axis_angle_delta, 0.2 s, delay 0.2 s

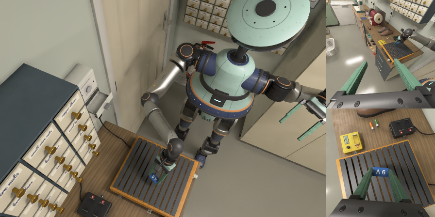R 607 -139 1041, 42 -16 -89, -38 -93 -1, 45. L 295 282 1343, 71 -40 -58, -39 -91 16, 80. Camera 865 -78 2079, -50 -14 -85, -40 92 8

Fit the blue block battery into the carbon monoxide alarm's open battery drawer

right position: -0.7 -1.3 5.9; rotation: -0.03 0.00 -1.00 8.8; gripper: 3.5
left position: 0.0 0.0 0.0
